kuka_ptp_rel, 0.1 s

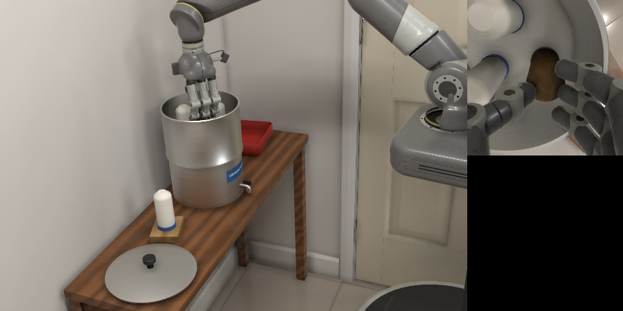R joints 2 46 26 68 -43 84 -147, 715 153 961, -1 0 -100, -83 55 1, 24, tips 0 -22 175, 30 19 178, 0 25 179, -30 19 178. Torso joints 704. Base. Camera -245 1401 1640, 50 -73 -47, -84 -53 -7

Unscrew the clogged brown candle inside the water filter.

PTP_REL {A1 -1.03, A2 -0.45, A3 -1.89, A4 -0.27, A5 1.54, A6 0.18, A7 10.22}
GRIP(26.8)
SET_index({index_x 0.0, index_y 1.8, index_z 0.3})
SET_ring({ring_x 0.0, ring_y 2.1, ring_z 0.0})
